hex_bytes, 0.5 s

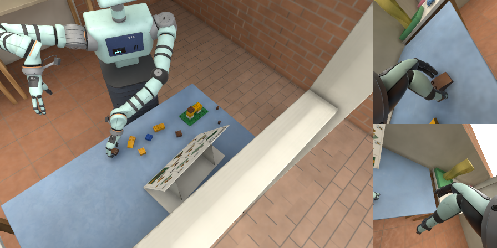R -500 752 579, 0 100 0, 2 0 -100, 81, tips 13 -10 103, 18 89 104, 3 89 105. L -317 1135 573, 0 100 0, 34 0 94, 49, tips 12 -9 105, 18 -70 106, 3 -70 105. Camera 1156, 5 83 55, 100 -6 0

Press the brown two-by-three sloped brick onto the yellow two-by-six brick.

8008008008008008000008008008008008008008008008007FD80081480080080075A80B7D380B8008328007FF837803
